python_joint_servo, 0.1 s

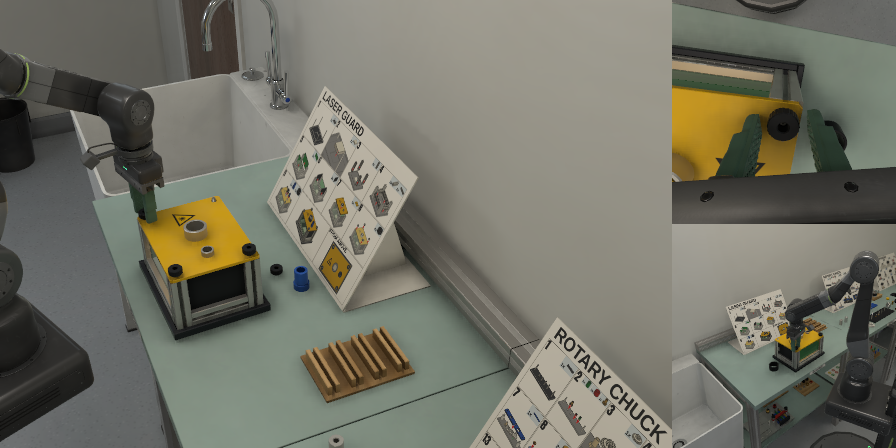R joints -7 13 110 0 57 -166, 391 -24 1027, 0 0 -100, 12 99 0, 38. Torso joints 477. Base. Camera -313 -1235 1923, 59 58 -57, 69 -72 -1
arm.servo_j([-0.126, 0.228, 1.913, -0.003, 1.001, -2.890])
arm.gripper.move(0.038)
torso.move(0.477)
base.move(0.000, 0.000, 0.000)

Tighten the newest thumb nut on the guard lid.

arm.servo_j([-0.129, 0.227, 1.912, -0.003, 1.004, -2.888])
arm.gripper.move(0.000)
